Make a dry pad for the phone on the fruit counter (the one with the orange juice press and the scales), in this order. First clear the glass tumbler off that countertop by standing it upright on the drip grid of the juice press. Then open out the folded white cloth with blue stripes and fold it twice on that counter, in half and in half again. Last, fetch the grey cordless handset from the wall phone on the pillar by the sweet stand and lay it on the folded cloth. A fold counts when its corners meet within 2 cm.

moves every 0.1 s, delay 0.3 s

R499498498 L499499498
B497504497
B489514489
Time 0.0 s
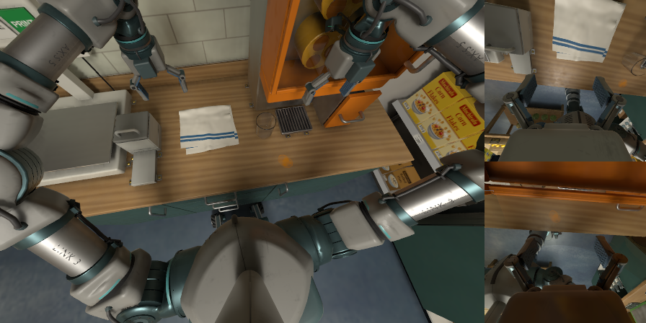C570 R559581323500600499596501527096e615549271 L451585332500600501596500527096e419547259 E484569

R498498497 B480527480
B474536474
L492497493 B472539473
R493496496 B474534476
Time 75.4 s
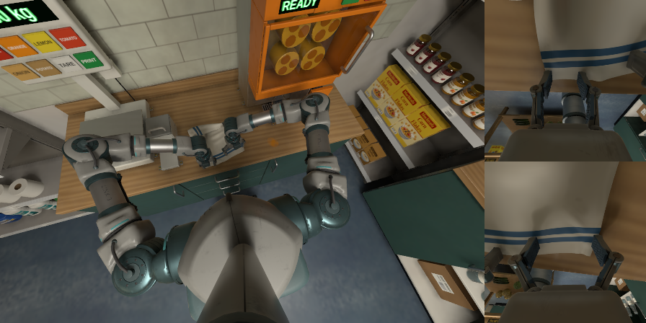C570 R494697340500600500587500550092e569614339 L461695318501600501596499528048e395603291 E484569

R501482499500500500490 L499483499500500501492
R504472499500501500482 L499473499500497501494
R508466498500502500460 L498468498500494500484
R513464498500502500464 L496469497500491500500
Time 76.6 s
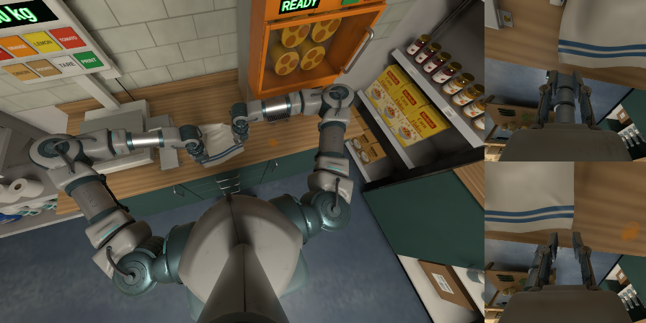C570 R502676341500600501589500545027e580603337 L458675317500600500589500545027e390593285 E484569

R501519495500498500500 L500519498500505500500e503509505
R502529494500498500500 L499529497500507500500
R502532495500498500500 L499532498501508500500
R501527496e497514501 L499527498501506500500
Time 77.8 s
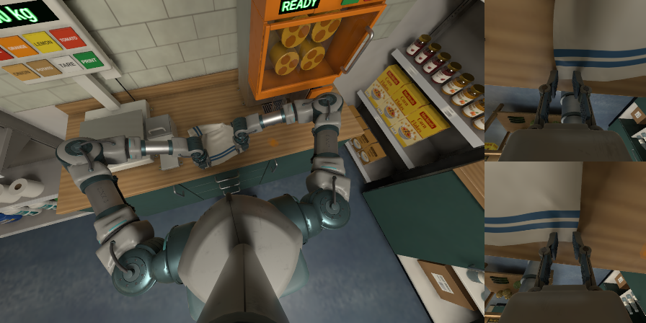C570 R503695339500600500588500548027e578612338 L458694317500600500594500534027e392603289 E484569

R498502498 L502502500
R499502498500501500491 L501502500499500501492
R498502498 L502502500
R499502498499500499497 L501502499500500500497
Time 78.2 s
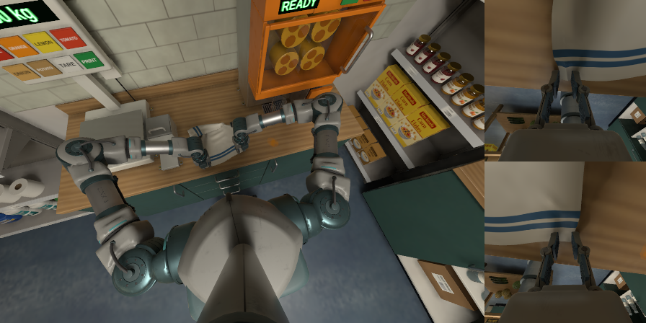C570 R502695339500600501587500549018e578612338 L458694318501600501594499534018e392604289 E484569

R499502498 L501502499500499500500
R498501498500500500500 L501502499499499501495
R498502498 L502502499
R498502498 L502502499
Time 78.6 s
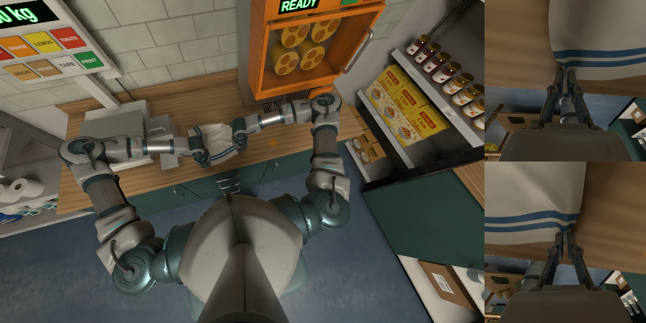C570 R501695338500600500588500548006e577613339 L459694318501600501594499534006e393604290 E484569

R499502498500500499495 L501502499500500500500
R499501498 L501501499
R500494498500501500500 L500495499500498500500
R500487499 L501487499500496500500
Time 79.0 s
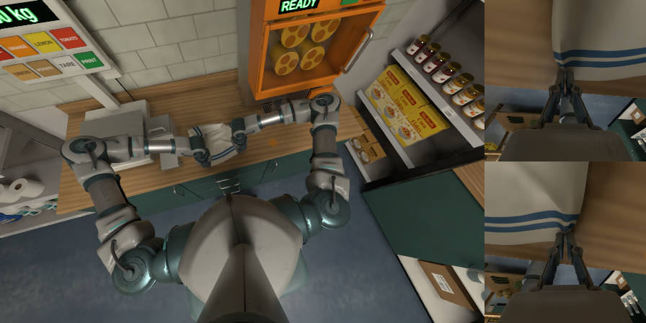C570 R501695338500600500588500548005e576613339 L460695318500600500594500534002e394604291 E484569

R500480499500502500500 L501479499500495500500
R500476498500503500500 L501476499500495500500
R500478498500503500500 L500479499500495500500
R500483499500502500500 L500484499500496500500
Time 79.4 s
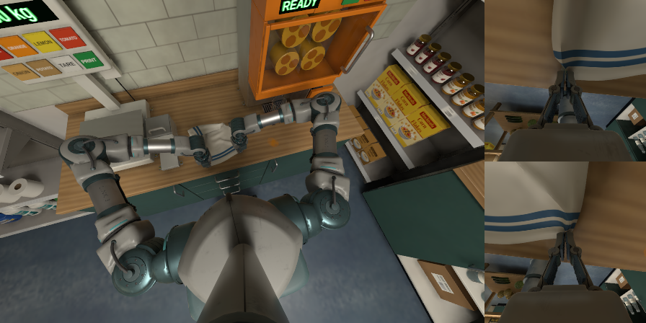C570 R501693337500600500588500547002e577611338 L460692318500600500593500537003e394603290 E484569

R500491499 L500490499
R500496499
hold
hold
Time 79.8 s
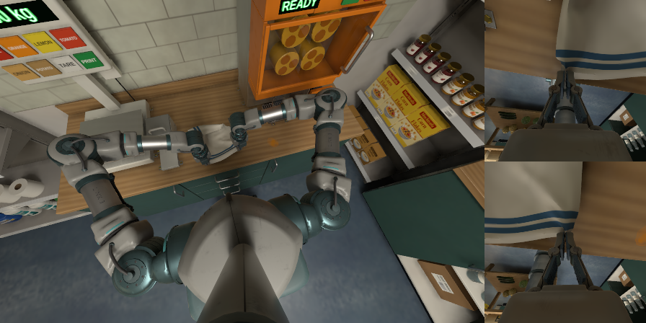C570 R500684337500600501590500544002e578607338 L460684318500600500590500544003e392598289 E484569

hold
R500488496501501500500 L500488497501501500500e500490498
R501474492502502501500 L499475495502502500500
R501461488502503501500 L498461493503503501500
R502453485502505501500 L499453492503504502500
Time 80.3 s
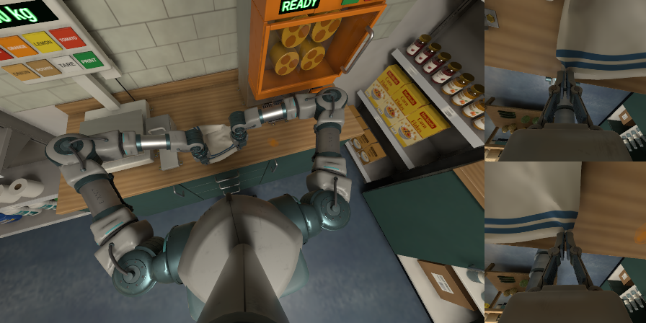C570 R500684337500600500590500544002e578607338 L460683318500600500590500544003e392598288 E484569

R501449484503505501500e505470495 L498449492503505502500
R501449485503504501500 L498449492503505502500
R501448485503505500500 L497449492503504502500
R501448484503505500500 L498449491503504501500e497474482
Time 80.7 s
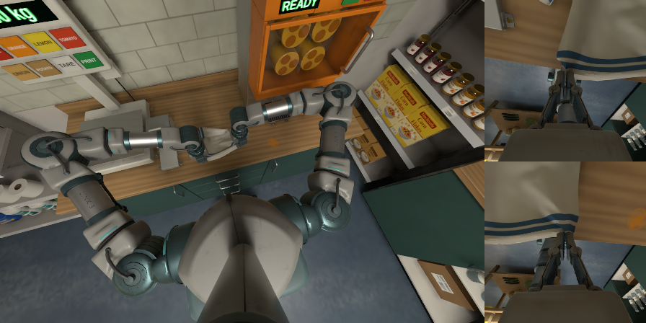C570 R501668333498600504592500539002e581599337 L460668316499600505592499540003e390588284 E484569

R501449483504504501500 L499448490503504501500
R501449482504503501500 L499449488503504502500
R502449482504503501500e501470488 L500449486504503502500
R502449481504502501500e501469486 L500450485505502502500
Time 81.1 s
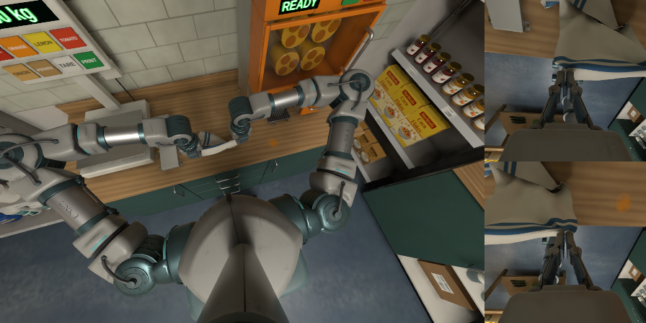C570 R502646327497599510595500533002e582586333 L459646312498599510594499533003e388576276 E484569

R502450479505502501500e500471486 L501450483505501502500
R502450479505501501500e499472485 L502450481505501502500
R503450478505501502500e499473484 L502450480506501503500
R503451478506500502500e499474482 L502451479506500503500
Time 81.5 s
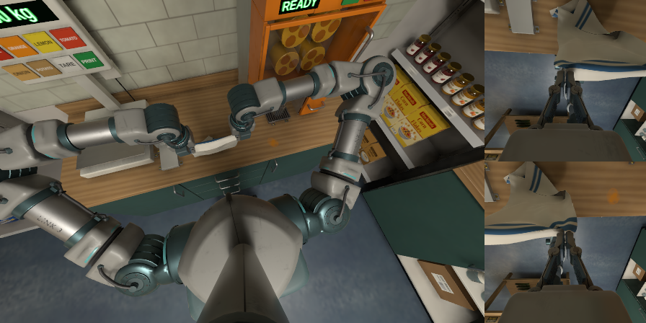C570 R502624320495598517596500529002e583573328 L459624307496598517596499529003e387566267 E484569

R503451478506500501500e498474481 L503451479506499502500
R502454479506500501500e497476481 L503454480505500502500
R502463483505500501500 L502462484504500502500
R502474488503500501500 L501474488503500501500
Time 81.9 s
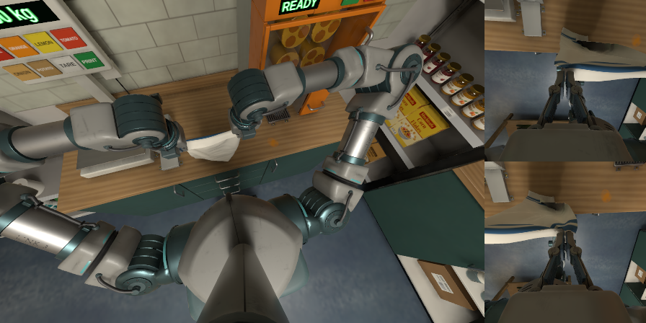C570 R503603311492596526596500528002e584560321 L460603298493596526596500527003e388556257 E484569

R501486494 L501486494
R500495499501500500500
hold
hold
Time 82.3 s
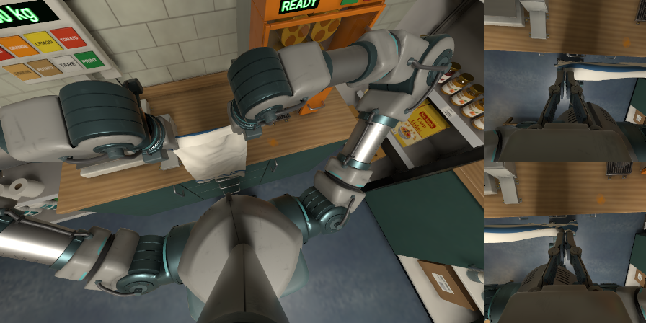C570 R504587304491594532596500528002e583552314 L460587292491594533596499527003e390550251 E484569

hold
R501498498
hold
R501498499 L501499499
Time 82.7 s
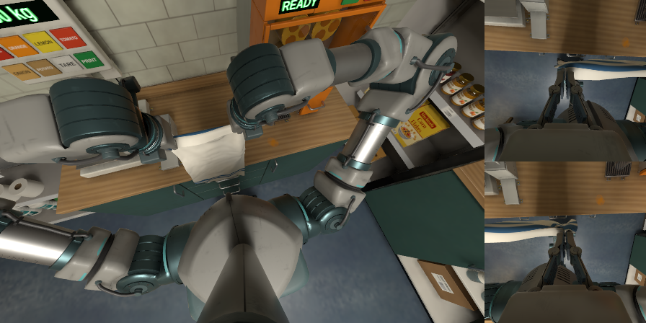C570 R504586304491594533596500528002e583551313 L460586291491594533596500527003e390550250 E484569

hold
R501499498500501500500
R501499498
hold
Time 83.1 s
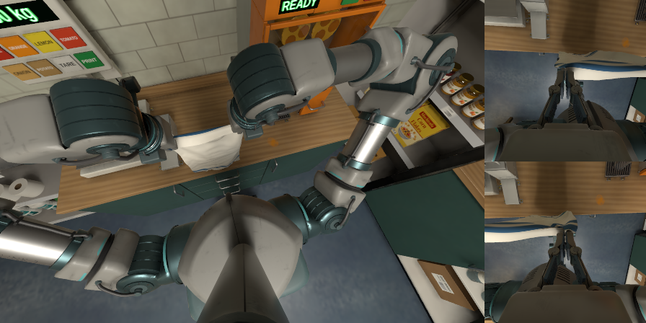C570 R504586304491594533596500528002e583551314 L460586291491594533596500527003e390550250 E484569

hold
hold
hold
hold
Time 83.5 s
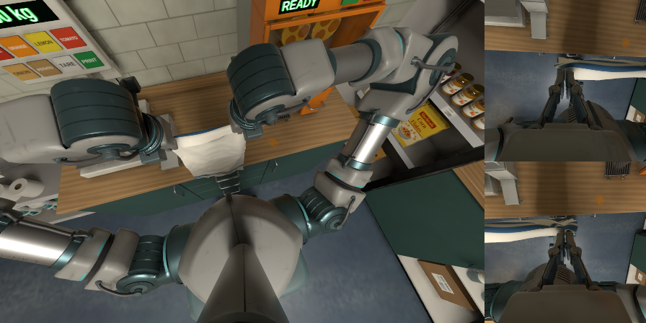C570 R504586303491594533596500527002e582551313 L461586291491594533596500527003e390550250 E484569

hold
hold
hold
R501510499 L501510499e499500500
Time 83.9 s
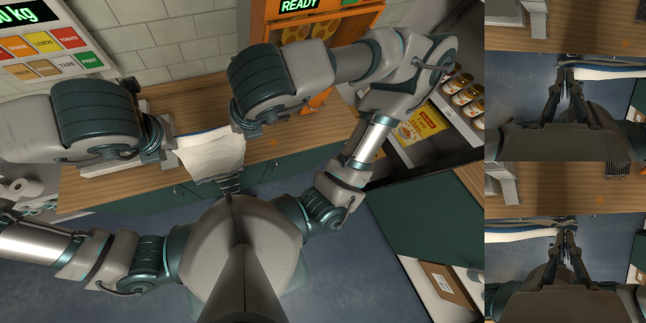C570 R504586303491594533596500527002e582551313 L461586291491594533596500527003e390550250 E484569

R501524500 L501524500e497504502
R500537502 L500537501e494509507
R499545505 L499545504501500500500e493513512
R497547512501500501500 L496547511502500500500e494516516
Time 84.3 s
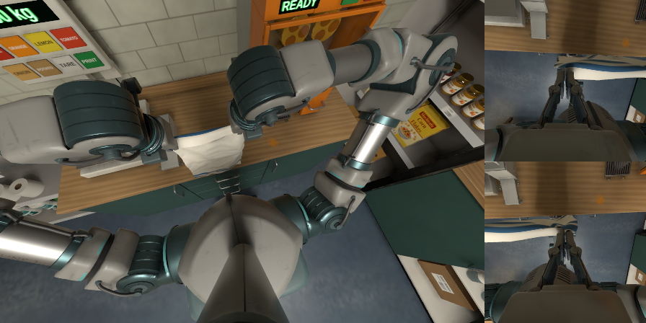C570 R504588303491594533596500527002e583552314 L461588291491594533596500528003e390550250 E484569

R495545520502500501500 L494544519502500501500e494517518
R492538529504500501500 L492538529503500501500e495518519
R490531537505500502500 L490532537505500501500e495519519
R489527541505500502500 L489528540506501501500e495519518
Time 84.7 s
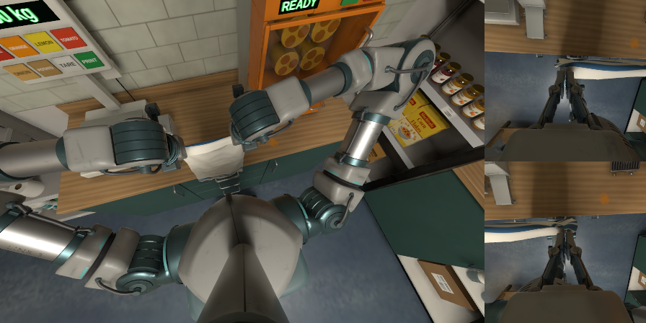C570 R503607307491594534596500527002e582558320 L460607294490594534596500528003e388555255 E484569

R489526542506500502500 L488526541506500501500e497519517
R489526543507500502500 L488526542506500502500
R489526543507500502500 L488526542507500502500
R489526543506500502500e495520510 L488526542507500502500
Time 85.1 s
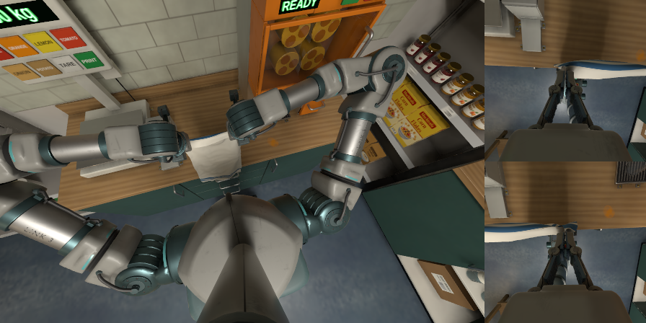C570 R499623322489592539596500527002e581567326 L455623309489592539596500527002e386563263 E484569

R489525543506500502500e494518509 L488526542506500501500
R489525543506500502500 L488526542506500501500
R489526542506500502500 L487526542506500502500
R489526543506500502500 L487526542506500502500e505518516
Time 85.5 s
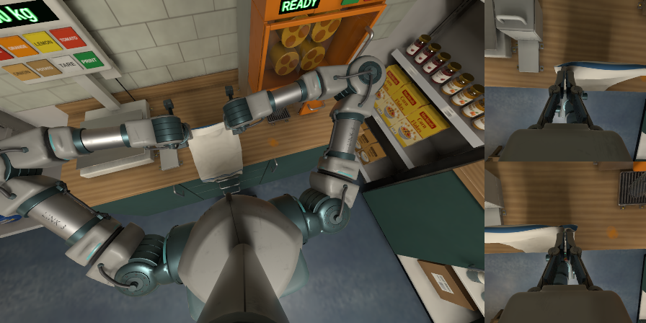C570 R494635340487588546596500527002e579577331 L450635328487588546596500528003e386571270 E484569

R489526543506500502500 L488526542506500501500
R489526542 L488526542505500501500
R489526542504500501500 L487527541
R489526543 L487527541503500501500
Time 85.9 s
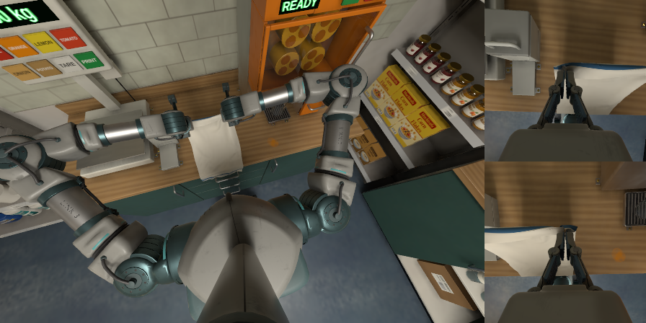C570 R488648359485584552596500527002e575586335 L445647347485584552596500528003e388580278 E484569

R490527542 L487528541
R490528541 L487528541
R490528542 L487528541
R490527542 L487528540
